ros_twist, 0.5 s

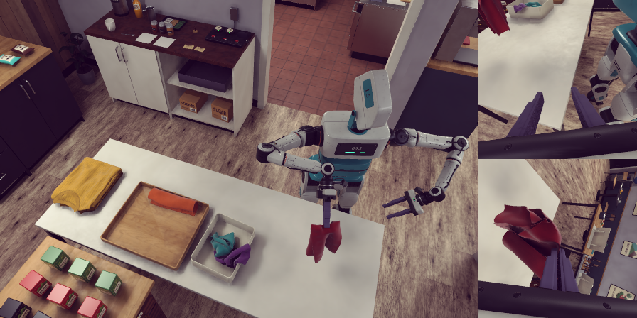R 546 -190 354, 82 -1 -58, 58 0 82, 3. L 333 213 138, 4 -77 -64, -100 -5 0, 57. Base. Camera 1295 -561 1721, -64 -3 -77, -3 100 -1

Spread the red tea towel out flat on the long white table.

right_twist: {linear: {x: 0.000, y: 0.000, z: 0.000}, angular: {x: 0.00, y: 0.00, z: 0.00}}
right_gripper: {position: 0.000}
left_twist: {linear: {x: 0.000, y: 0.000, z: 0.000}, angular: {x: 0.00, y: 0.00, z: 0.00}}
left_gripper: {position: 0.057}
cmd_vel: {linear: {x: 0.013, y: -0.002}, angular: {z: -0.438}}
